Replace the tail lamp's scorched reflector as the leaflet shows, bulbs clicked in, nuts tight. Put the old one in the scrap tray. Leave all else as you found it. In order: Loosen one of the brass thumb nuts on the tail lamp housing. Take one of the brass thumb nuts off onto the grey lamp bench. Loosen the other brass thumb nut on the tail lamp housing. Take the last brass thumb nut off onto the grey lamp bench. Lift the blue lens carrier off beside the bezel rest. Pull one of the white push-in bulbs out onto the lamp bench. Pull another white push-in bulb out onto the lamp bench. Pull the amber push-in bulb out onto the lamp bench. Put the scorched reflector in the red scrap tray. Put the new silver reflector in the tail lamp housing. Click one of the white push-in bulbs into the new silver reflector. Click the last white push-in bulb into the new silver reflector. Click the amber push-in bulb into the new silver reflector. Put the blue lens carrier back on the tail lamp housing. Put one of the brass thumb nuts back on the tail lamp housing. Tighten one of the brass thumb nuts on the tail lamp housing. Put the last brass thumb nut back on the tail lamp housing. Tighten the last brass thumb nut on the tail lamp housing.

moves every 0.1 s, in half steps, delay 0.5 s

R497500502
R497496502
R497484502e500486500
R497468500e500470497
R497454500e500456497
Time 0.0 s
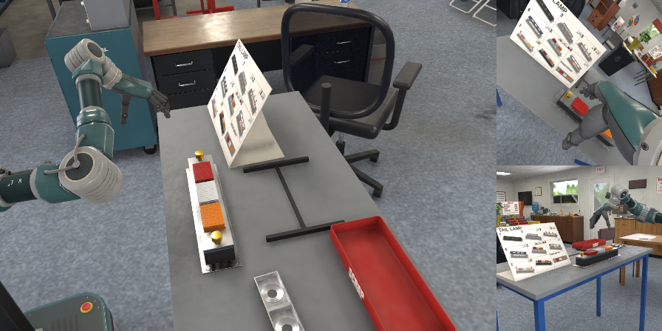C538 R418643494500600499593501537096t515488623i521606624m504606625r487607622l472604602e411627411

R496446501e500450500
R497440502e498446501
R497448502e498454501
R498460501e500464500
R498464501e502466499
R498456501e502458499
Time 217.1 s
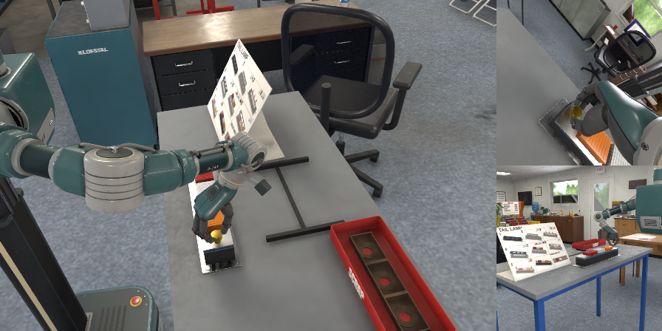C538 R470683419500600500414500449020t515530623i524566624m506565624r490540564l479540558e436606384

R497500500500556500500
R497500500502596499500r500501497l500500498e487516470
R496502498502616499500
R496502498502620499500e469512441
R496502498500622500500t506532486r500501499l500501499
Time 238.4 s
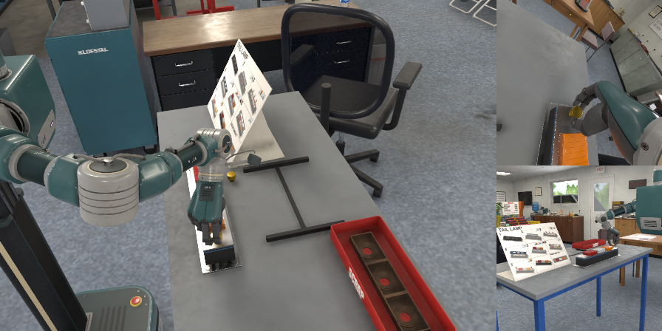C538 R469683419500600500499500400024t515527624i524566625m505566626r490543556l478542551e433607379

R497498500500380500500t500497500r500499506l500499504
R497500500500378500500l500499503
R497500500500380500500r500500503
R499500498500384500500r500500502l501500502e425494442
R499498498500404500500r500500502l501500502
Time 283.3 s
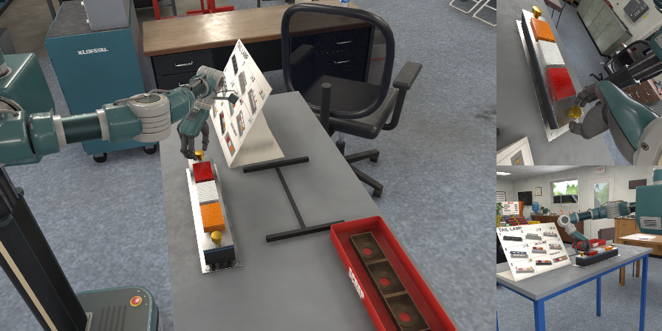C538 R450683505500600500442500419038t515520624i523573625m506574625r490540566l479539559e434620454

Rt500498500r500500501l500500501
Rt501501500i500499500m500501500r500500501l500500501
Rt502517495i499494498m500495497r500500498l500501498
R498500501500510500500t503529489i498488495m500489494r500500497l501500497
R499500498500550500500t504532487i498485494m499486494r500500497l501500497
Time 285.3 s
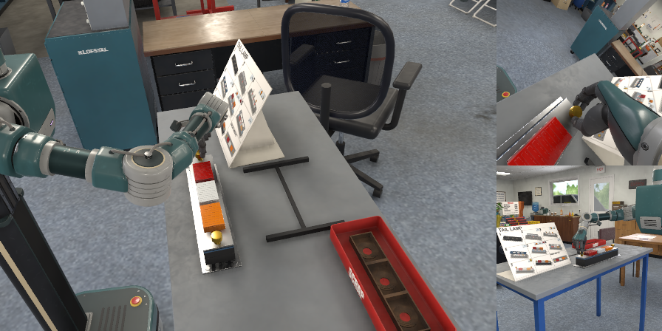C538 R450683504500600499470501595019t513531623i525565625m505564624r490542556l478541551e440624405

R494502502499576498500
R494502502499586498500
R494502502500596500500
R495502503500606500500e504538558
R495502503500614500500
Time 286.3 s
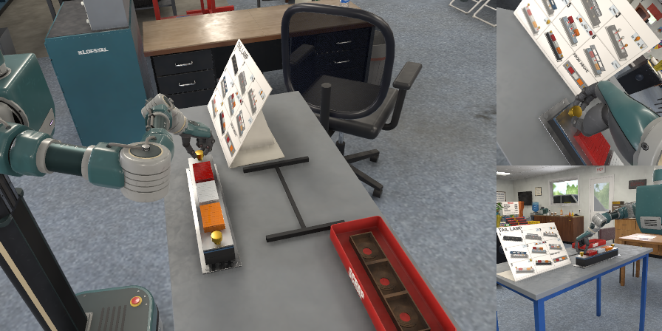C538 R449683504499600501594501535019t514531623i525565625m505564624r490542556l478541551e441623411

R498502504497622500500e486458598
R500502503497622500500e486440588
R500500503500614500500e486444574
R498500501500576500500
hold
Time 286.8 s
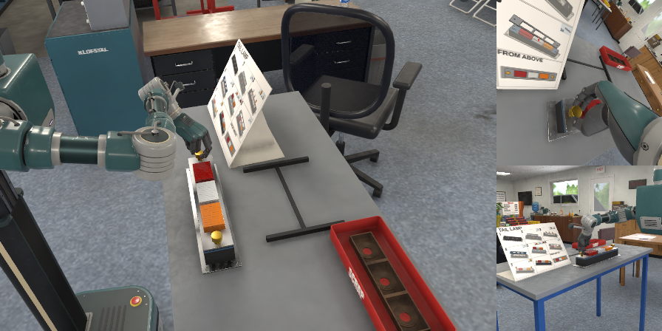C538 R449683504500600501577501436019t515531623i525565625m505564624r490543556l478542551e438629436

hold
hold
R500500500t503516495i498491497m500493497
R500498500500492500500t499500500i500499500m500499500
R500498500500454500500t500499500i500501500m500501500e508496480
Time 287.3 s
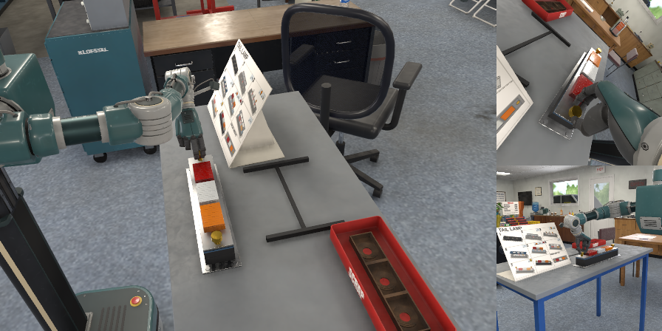C538 R449683504500600500522500403019t514531623i525565625m505564624r490543556l478542551e435620450

R499498498500410500500t500499500i500501500m500502500e516502457
R499500498500384500500t501499500i500502500m500502500e521514432
R497500500500380500500t500498500i500503500m500502500e521512422
R497498500500380500500t500492500i500507500m501508500r500500503l501498502
R497498500500378500500i499505500r500499504l500499503
R496498498499378498500m501505500r500498507l501498505
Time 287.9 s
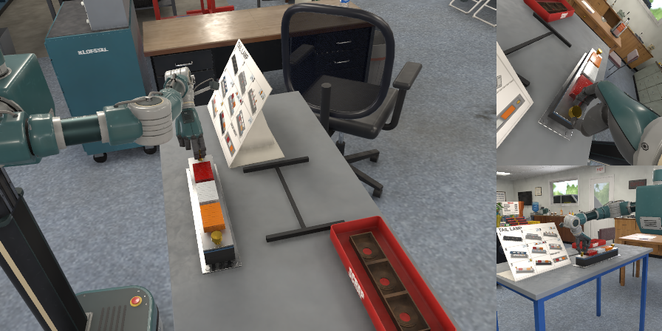C538 R449683504500600500541500409022t514529624i525567625m505565625r490543556l478542551e437619446

R498500497500378500500l500499503
R499500498500380500500r500500504l501498504
R499500498500382500500m500500501r500500502e497470402
R497500500500390500500t500500501r500500502l501499503
R498500501501398502500
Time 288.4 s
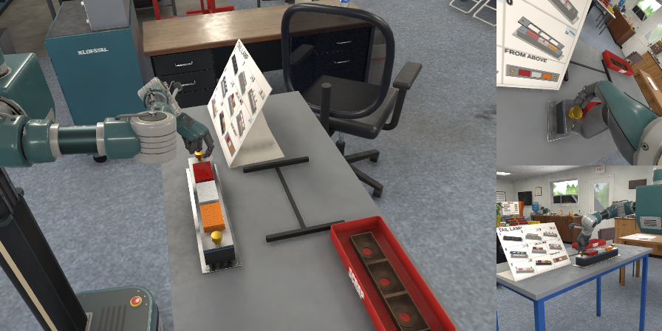C538 R449683504499600500600501500038t515521624i524573625m506574625r490541560l478541554e442616425

R500500503500410503500r500500502
R501500502501426502500e498454497
R501498502501438502500
R501498502501442502500
R502496503501440502500e501550492
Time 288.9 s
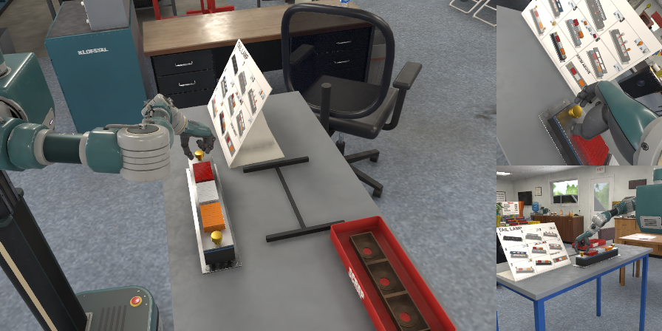C538 R449683503500600499556501583038t515520624i524573625m506574626r490541565l479538559e442609405

R501500502500432500500e498600487
R500502500500426500500e494620499
R498500501500420500500e493608529
R497500502498404501500
R497500502498388501500
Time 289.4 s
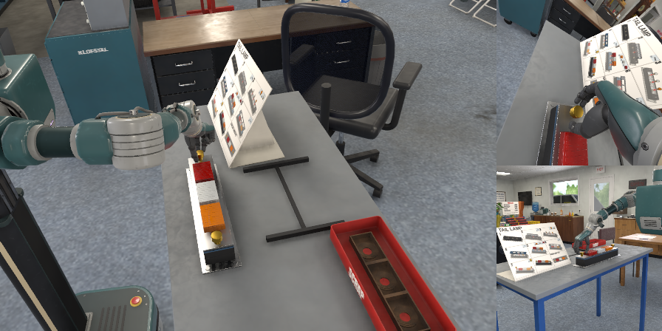C538 R450683504500600499502501600038t515520625i524573625m506574626r490541566l479538559e442605404

R499500506500378500500
R499500506500378500500
R498500504499378498500
R497498502499378498500e482476628
R497498502498378497500
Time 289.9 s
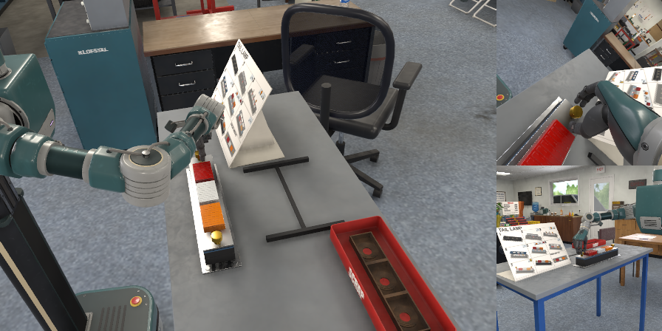C538 R450683503500600499440500580038t515520625i524573625m506574626r490541566l479538559e441626413

R500498503498378497500
R500500503498378497500e473472587
R498498501496388498500
R500498500497428495500
hold
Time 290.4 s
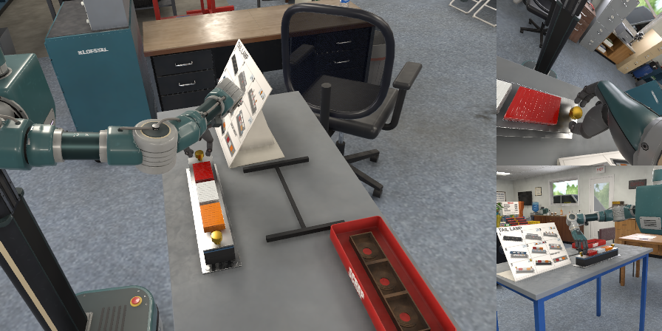C538 R450683504499600502402500478038t515520625i524573625m506574626r490541566l479538559e438624442

hold
R500498497499500498500t500505500i500498501m500496500
Rt500506500i500492501m500490500
Rt500506500i500490500m500492500
Rt500506500i500493500m500494500
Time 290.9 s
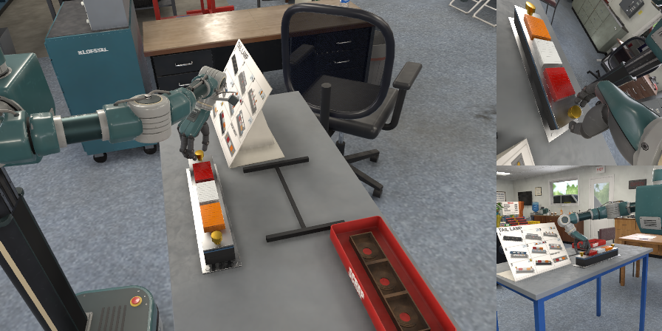C538 R449683505499600501442500419038t515520625i524573625m506574626r490541566l479538559e434620454

Rt500505499m500499499
Ri499496499m500497499l500501500
Rt502517494i498489496m500491496r500500498l500501499
Rt503528489i497483494m499485494r500500497l501500497
Rt504533486i497481493m499483492l501500497
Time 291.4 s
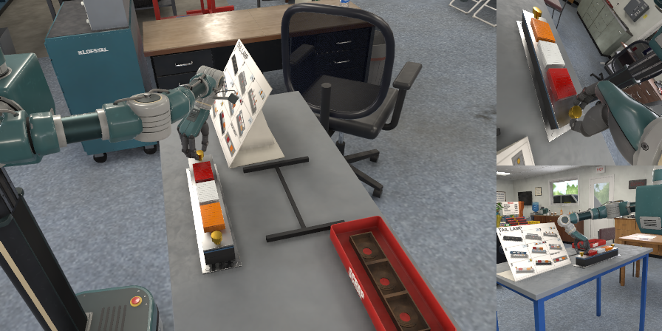C538 R450683505500600500442500418025t515526625i524566626m506566626r490541566l479538559e434619454

Ri497481493r500500497
R497498500500510500500r500500497l500500497
R497500500500550500500i497481493
R499500498502594499500t504531487m500484493r500500497l500500498e513518466
R499500498502616499500t504529489i497482494m500485494r500500497l500501498
R498502497502620499500t503527489i497483494m500486494
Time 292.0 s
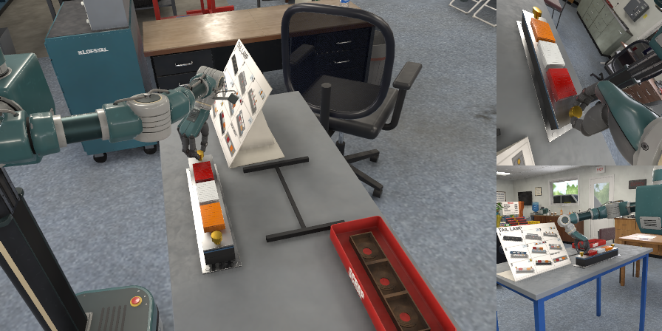C538 R450683505500600500442500419019t515530624i524564625m505564625r490540564l479539556e434620454

R498502497502622499500t503525491i497485495m500487495r500501497l500501498e528524397
R498502497502622499500t503522493i497487496m500489496
R498502497502622499500t504520493i497488496m500490496l500501499e515516372
R498502497503622500500t504519494i498489496r499501499
R498502497502620499500t504518495i498489497m500491497l500501499
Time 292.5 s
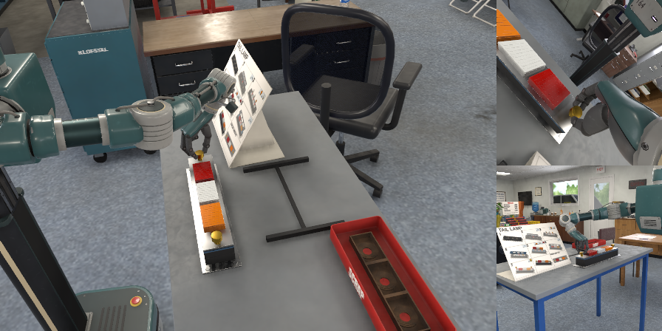C538 R450683504501600500405501468019t514530624i525564625m505563625r490540559l479540553e437624443

R498502497502616499500t505522493i498487496m500489496r500501499e497484395
R496502498502602499500t505525491i497485495m500487495r500501499
R496502498502590499500e500454444
R497502500499582498500t505523492i497486495m500488495
R497502500499576498500e503444480
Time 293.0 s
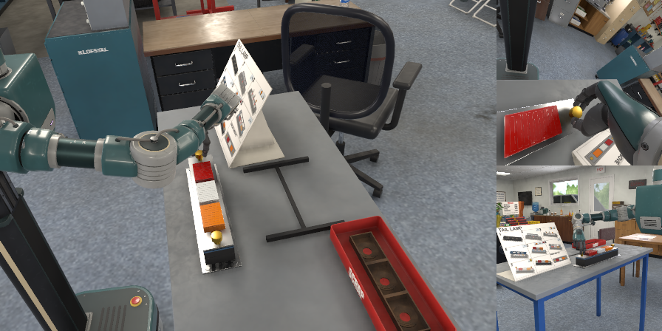C538 R450683504500600499432501573019t513529624i524564625m506564625r490542557l478541551e440628414

R496502498500572497500
R496502498500568497500t505522492
R494502499499574498500
R496502501499586498500
R496502501499596498500
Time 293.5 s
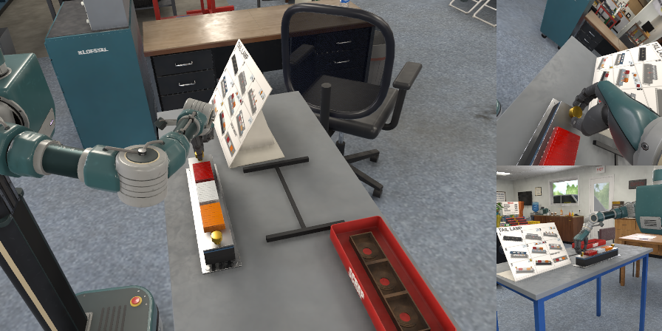C538 R450683504499600499497501600019t514530624i524564626m506564625r490543556l478541551e441617401

R496500501500606497500t504523492i497485495e504536558
R495500503499616498500
R495500503499620498500t504524491i497484494m499487494e500536600
R495500503499622498500
R497500502499622498500e487532610
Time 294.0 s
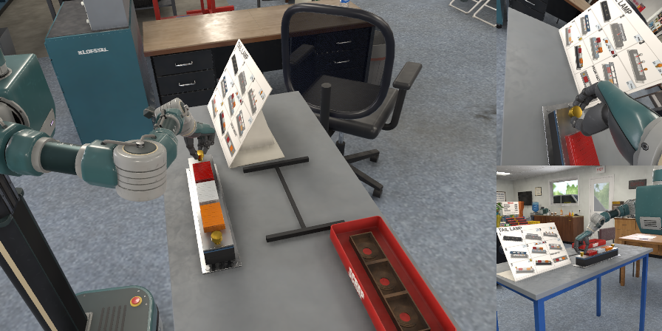C538 R450683504499600500560501580019t515530624i524564626m506564625r490543556l478541551e441620403

R497500502497622500500t504527490i498484495e484514609
R497500502497622500500t505530488i497482494m500486494e483494605
R497500502497620500500e486460598
R497500502497620500500e486442591
R497500502498614501500t505528489i497483494m501487494e484446575
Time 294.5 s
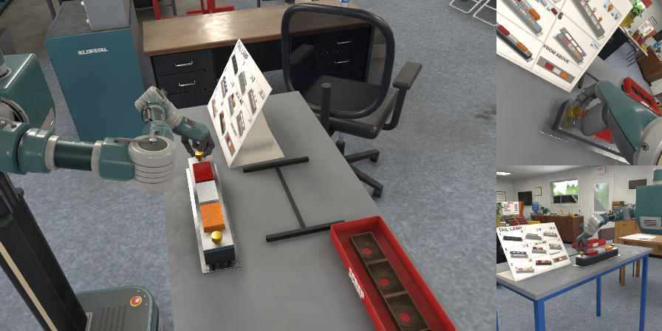C538 R450683504499600501600501493019t515529624i524564625m505563625r490543556l478541551e440629426

R497500502498576501500t505527490m501488495
R498500501500532500500t504525491i498484495
Rt505523492i497485495m499488495
Rt505522492i497486495m499489495
Rt505520494i497487496m499490496
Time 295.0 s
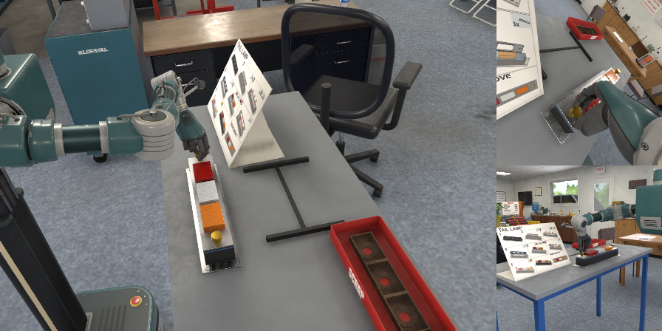C538 R450683504500600501545500411019t514530624i524564626m505563625r490543556l478541551e436620448

Rt503511497i499493498m500495498
R497498502t501500500i501500500m501500500
R497498502500474500500t500499500i500501500m501501500
R497498500500430500500t500499500i500501500m501501500e513500469
R497500500500394500500t500498500i500501500m500501500e519512443
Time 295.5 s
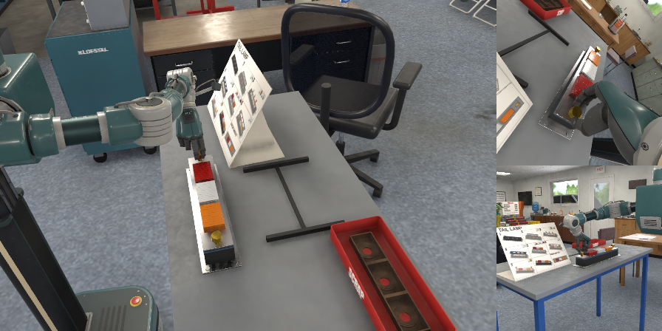C538 R450683504500600500523500403019t513529624i524564626m505563625r490543556l478541551e435620450

R497500500500382500500t500497500i500502500m500502500e520522425
R497500500500404500500t500492500i499508499m500508499r500500503l500499503e516518435
R497498500499448498500t501493500m500509499r500499504
Ri499505500m500506500r500498507l501498506
Rt501499500m500501500l501499503
Rt501506500i500494500m500494500r500499506l501499506
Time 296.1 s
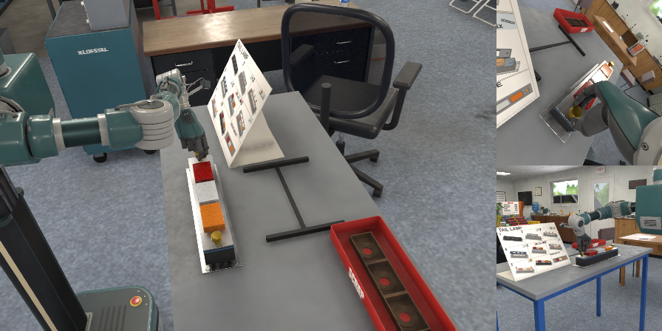C538 R449683504499600500567501426025t514527624i525567626m506567626r490543556l478541551e438621441

Rt501511500i500488499m500488500
Rt500505500i500497499m500495500
Rt501508498i499495499m500497499r500500499l500500499
Rt502518494i498491497m500494496r500500497l500500497
Rt503530488i498484495m499487494
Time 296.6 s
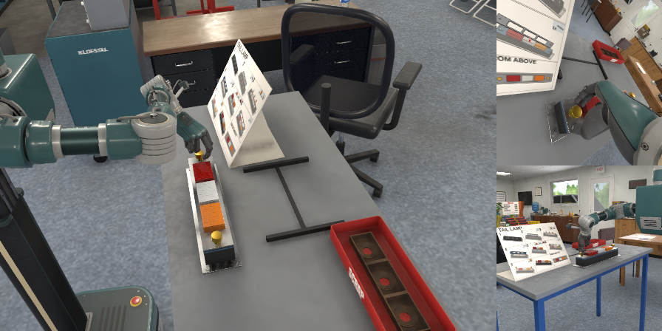C538 R449683504500600500588500452037t515521624i524573626m506573625r490540564l479539557e440622436

Rt503529488i498484495m499487495r500500497l501501497
Rt503529488i498483495m499486495r500500497
R500500500500526500500t503529488l501501498
R500500500500570500500r500500497l500500498e484522543
R500502500500606500500l500500498e481494567
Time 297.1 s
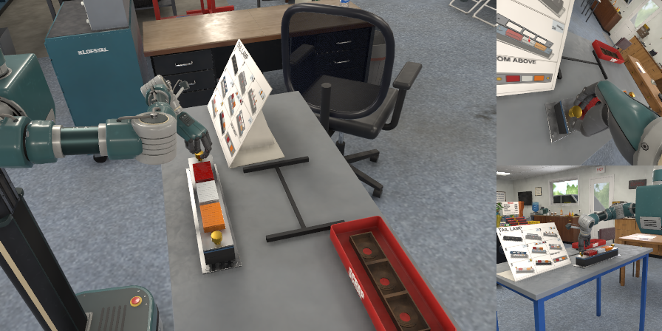C538 R449683504500600500588500452021t516530623i524566625m506566624r490540564l479539558e440622436

R498502501500618500500e481468574
R497500500500596500500t506530487r500501497l500501498e486466554
R496500498500552500500
Rt509530488l500501498
hold
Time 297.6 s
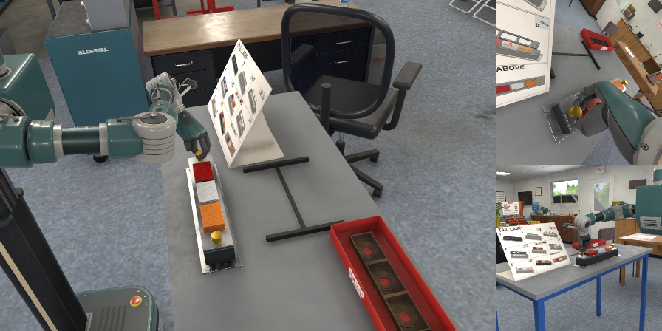C538 R450683505500600500562500421019t513531623i525564625m505565624r490540560l479540554e437624444

Rt511530487r500501499l500501499
Rt509523491i497489496m500490496
Rt503508498i499496499m500496499
Rt499500500i500501500m500501500r500499501l500499501
Rt499499500i500501500m500501500
